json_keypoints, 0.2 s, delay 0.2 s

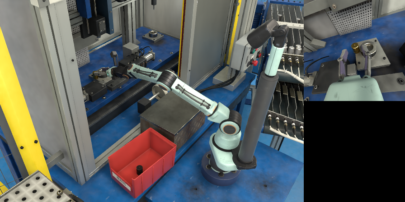R 510 -461 191, 66 -65 -36, -70 -71 0, 40. Camera 391 811 1017, -8 -77 -63, -99 10 0
{"arm": {"points": [430.6, -382.6, 234.3, 531.4, -439.7, 191.1, 489.3, -482.5, 190.9]}}

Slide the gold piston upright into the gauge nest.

{"arm": {"points": [453.3, -405.4, 217.5, 554.1, -462.5, 174.2, 512.0, -505.3, 174.0]}}
